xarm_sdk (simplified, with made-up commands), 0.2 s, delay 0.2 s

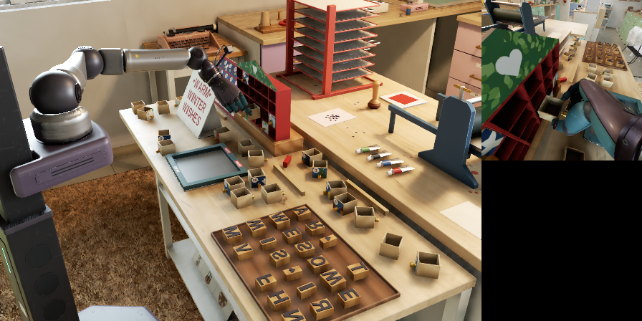R 680 0 130, 51 -15 -85, -28 -96 0, 24, tips 14 19 124, 15 72 125, 7 45 63, -10 43 56, -22 42 51. Base. Camera -339 -1151 788, 57 66 -49, 75 -66 -3
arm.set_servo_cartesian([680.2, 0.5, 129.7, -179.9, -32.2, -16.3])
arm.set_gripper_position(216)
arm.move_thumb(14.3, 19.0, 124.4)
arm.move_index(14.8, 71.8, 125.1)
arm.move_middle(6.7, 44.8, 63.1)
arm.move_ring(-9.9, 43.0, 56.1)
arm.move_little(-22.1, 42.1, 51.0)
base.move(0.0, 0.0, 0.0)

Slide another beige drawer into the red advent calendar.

arm.set_servo_cartesian([683.0, 0.2, 130.9, -179.3, -32.4, -16.2])
arm.set_gripper_position(79)
arm.move_thumb(16.4, 39.9, 119.5)
arm.move_index(17.6, 51.5, 119.5)
arm.move_middle(6.7, 44.3, 63.7)
arm.move_ring(-10.0, 42.8, 56.0)
arm.move_little(-21.6, 41.7, 50.9)
